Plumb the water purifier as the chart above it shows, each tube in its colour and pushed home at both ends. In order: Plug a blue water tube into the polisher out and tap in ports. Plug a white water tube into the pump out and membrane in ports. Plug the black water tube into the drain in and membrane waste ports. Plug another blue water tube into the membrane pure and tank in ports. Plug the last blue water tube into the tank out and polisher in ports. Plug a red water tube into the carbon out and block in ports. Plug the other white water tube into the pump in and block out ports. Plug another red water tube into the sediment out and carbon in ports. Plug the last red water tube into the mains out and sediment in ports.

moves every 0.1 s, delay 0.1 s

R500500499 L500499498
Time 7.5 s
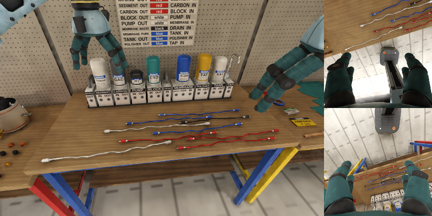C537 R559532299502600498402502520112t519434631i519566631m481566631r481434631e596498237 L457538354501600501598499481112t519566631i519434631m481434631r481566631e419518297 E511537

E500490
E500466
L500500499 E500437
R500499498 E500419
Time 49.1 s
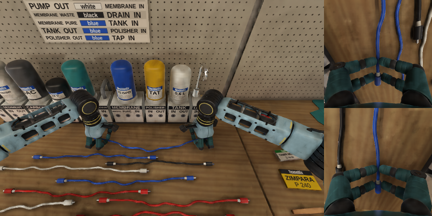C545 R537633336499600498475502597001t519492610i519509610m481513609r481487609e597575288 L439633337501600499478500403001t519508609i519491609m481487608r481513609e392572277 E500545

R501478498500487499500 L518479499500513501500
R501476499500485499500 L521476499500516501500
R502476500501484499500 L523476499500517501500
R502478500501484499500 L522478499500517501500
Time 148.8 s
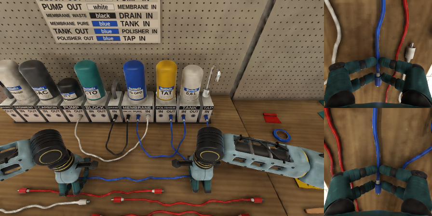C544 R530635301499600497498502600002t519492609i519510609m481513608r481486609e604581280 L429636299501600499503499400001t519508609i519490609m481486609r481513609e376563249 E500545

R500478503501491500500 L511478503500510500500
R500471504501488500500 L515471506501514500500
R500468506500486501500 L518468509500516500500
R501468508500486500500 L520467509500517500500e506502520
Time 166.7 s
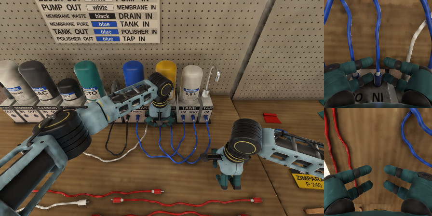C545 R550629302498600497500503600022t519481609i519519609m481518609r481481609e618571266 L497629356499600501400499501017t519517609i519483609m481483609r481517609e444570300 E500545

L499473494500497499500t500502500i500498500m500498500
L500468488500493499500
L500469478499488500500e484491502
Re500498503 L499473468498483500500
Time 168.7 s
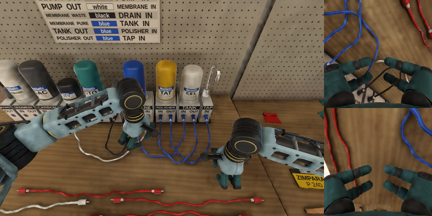C544 R550628302498600497500503600022t519481609i519519609m481518609r481481609e618570267 L477617326501600499442500419021t519519609i519481609m481481609r481519609e409574290 E500545

L472506478499480500500
L471507477499480500500
L469510476499481500500
L467512475499481500500
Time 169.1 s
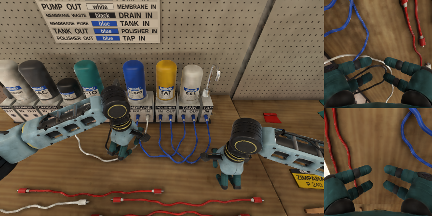C544 R550628302498600497500503600022t519481609i519519609m481518609r481481609e618570267 L468619319502600500461500408021t519519609i519481609m481481609r481519609e400576283 E500545

L467515474499481501500
L467517473499481501500
L467519472499481501500
L468519473500482500500
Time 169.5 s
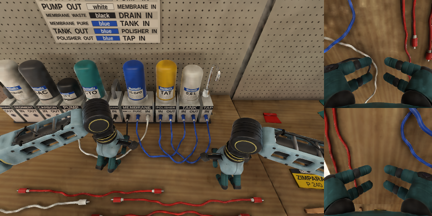C544 R550628302498600497500503600022t519481609i519519609m481518609r481481609e618570267 L459623312502600500479500402021t519519609i519481609m481481609r481519609e393576276 E500545

L472517476500484500500
L478514480500488500500
L486509487499492500500
L493504493
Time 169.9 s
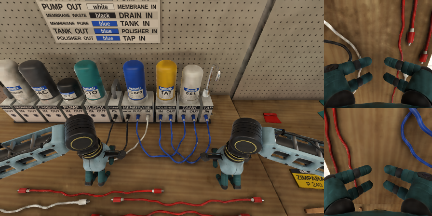C544 R550628302498600497500503600022t519481609i519519609m481518609r481481609e618570267 L450628304502600500497500400021t519519609i519481609m481481609r481519609e385574265 E500545

hold
hold
hold
B499503500
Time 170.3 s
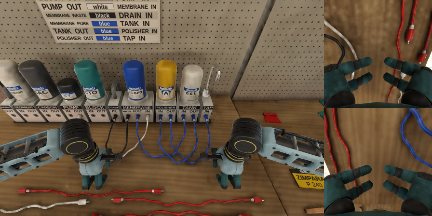C544 R550628302498600497500503600022t519481609i519519609m481518609r481481609e618570267 L448630302502600499501499400021t519519609i519481609m481481609r481519609e383573263 E500545

B498512500
B495524500
B493537500
B491547500
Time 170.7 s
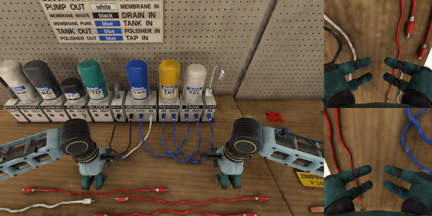C545 R549629302498600497500503600022t519481609i519519609m481518609r481481609e618570267 L447629302501600499501499400021t519519609i519481609m481481609r481519609e383573263 E500545

B489555500
B488560500
B488563499
B488561499
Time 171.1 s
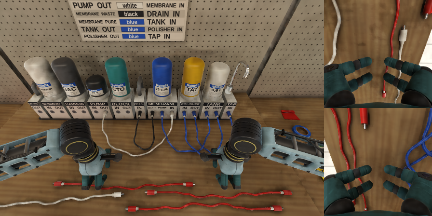C544 R550628302498600497500503600022t519481609i519519609m481518609r481481609e621570268 L448630302502600499501499400021t519519609i519481609m481481609r481519609e386573264 E500545

B488557500
B490550500
B492541500
B494530500
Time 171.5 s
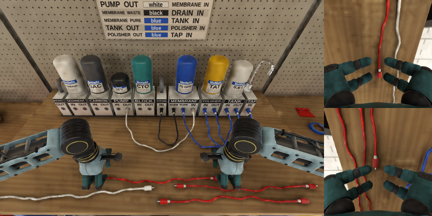C544 R551628303499600497500503600022t519481609i519519609m481518609r481481609e622570268 L449630303502600499501499400021t519519609i519481609m481481609r481519609e387573264 E500545

B497517500
hold
hold
hold
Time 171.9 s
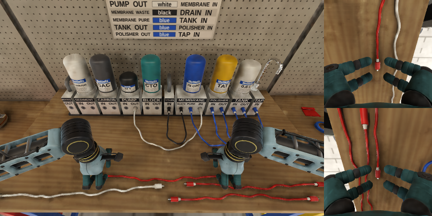C544 R551628303499600497500503600022t519481609i519519609m481518609r481481609e619570267 L449630303502600499501499400021t519519609i519481609m481481609r481519609e384573264 E500545

hold
hold
hold
hold
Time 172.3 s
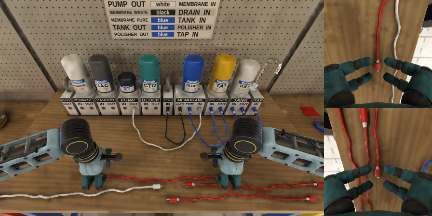C544 R550628302499600497500503600022t519481609i519519609m481518609r481481609e618570267 L448630302502600499501499400021t519519609i519481609m481481609r481519609e384573263 E500545

hold
R500502499 L501502499
R499505499 L500504499
R499509499501501500500 L500508499
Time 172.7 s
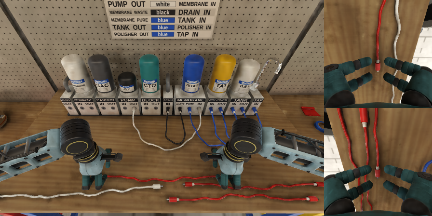C544 R550629302498600497500503600022t519481609i519519609m481518609r481481609e618570267 L448630302502600499501499400021t519519609i519481609m481481609r481519609e383573263 E500545

R499512500501502500500 L500511499
R499513499 L500514499
R499514499 L500515499
R499515499 L499516499
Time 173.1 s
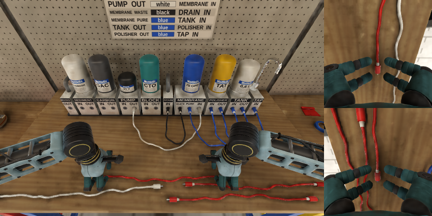C544 R550633303499600498501502600022t519481609i519519609m481518609r481481609e618571267 L448634302502600499501499400021t519519609i519481609m481481609r481519609e384574263 E500545

R500515499 L499516499
R500516500 L500516500
R500516500 L500515500
R500514500 L500512500
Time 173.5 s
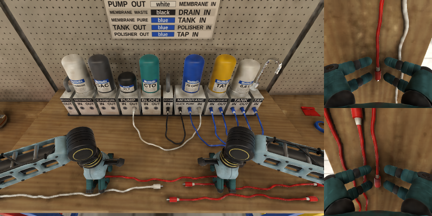C544 R550638303498600498501502600022t519481609i519519609m481518609r481481609e617573267 L448639303502600499501499400021t519519609i519481609m481481609r481519609e384576262 E500545

R499511500 L500509500
L500506499
hold
Rm500501500
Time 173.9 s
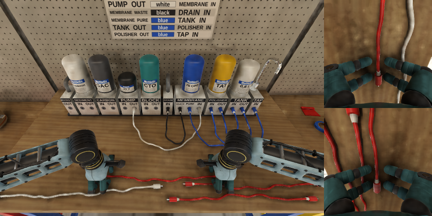C544 R550641303498600498501502600021t519481609i519519609m481518609r481481609e616574267 L448642303502600499501499400021t519519609i519481609m481481609r481519609e385577263 E500545

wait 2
R499503500t500500501 Lm500500501
Rm500501501 L500502499500500501500
Lr500500501
Rr500499501
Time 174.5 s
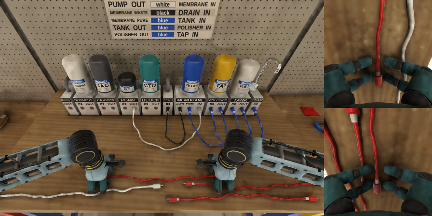C544 R550641303498600498501502600021t519481609i519519609m481518608r481482608e616575268 L448642303501600500501500400021t519519609i519481609m481481609r481519609e385577263 E500545

hold
hold
Rt500505501i500496501m500496501r500504501 Lt500495500i500505500m500505500r500495500
hold
Ri500495501m500496501r500504501
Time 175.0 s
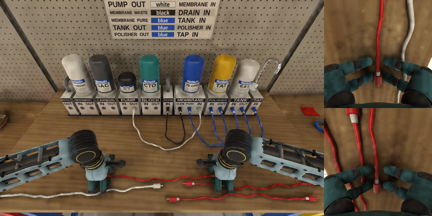C544 R549641304498600498501502600017t519483609i519517609m481517609r481483609e616575268 L448642303501600500501500400017t519517609i519483609m481483609r481517609e385577263 E500545

R499504499t500505500i500495500m500495500r500504500 Lt500496501i500504501m500505501r500496501
Rt500505500i500495500m500495500r500504500 L500501499t500496501i500504501m500499501r500501501
Ri500495500m500501500r500499500 Lt500496501i500504501
Rt500504501i500496501r500499501 Lt500495500i500505500
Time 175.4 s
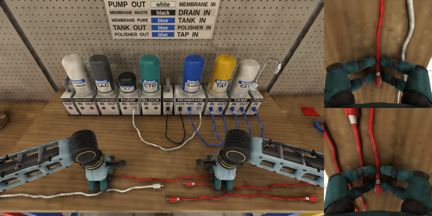C544 R549641304498600498501502600005t519490608i519511608m481513608r481486608e616575268 L448642303501600500501500400007t519511609i519488609m481486609r481514609e385577263 E500545

Rt500504501i500496501 Lt500495500i500505500m500499500
R500503499t500504501i500496501m500501501 Lt500495500i500505500
Rt500500499i500499500m500499500r500501500 Lt500499499i500501499m500501499r500499499
Rt500502498i500496497m500495498r500504498 Lt500498498i500504497m500505498r500495498
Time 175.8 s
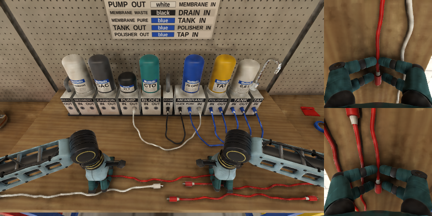C544 R549641304498600498501502600002t519492609i519510609m481515609r481485609e616575268 L448641303501600500501500400001t519508610i519490610m481485609r481515609e385577263 E500545

Ri500495497r500505498 Lt500497497i500505496r500494497
Li500505497m500505498r500495498
hold
hold
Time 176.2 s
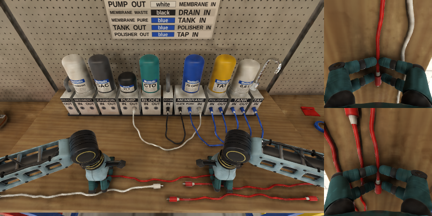C544 R549641303498600498501502600002t519492608i519509608m481513608r481487608e616575268 L448642303501600499501499400001t519508609i519490609m481487608r481513608e385577263 E500545

R500500499 L500498499
R500497499 L500495499
R500493498 L500491499
R500489498 L501488499
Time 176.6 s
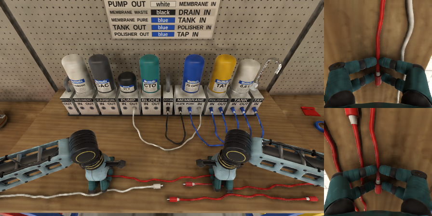C544 R549640303498600498501502600002t519491609i519509609m481514608r481487608e616575267 L448641303501600499501499400002t519508609i519490609m481487608r481513609e385577262 E500545

R500486498m500496498 L500487499
R500486499 L500487499
R500490499 L499490499
hold
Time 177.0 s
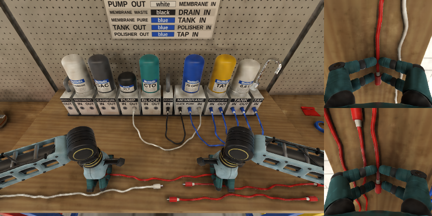C544 R549636303498600498501502600002t519491609i519509609m481513608r481487609e617573267 L448637303501600500501500400002t519508609i519490609m481487609r481513609e384576263 E500545

hold
R500499499
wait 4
R501500499 L501500499
hold
hold
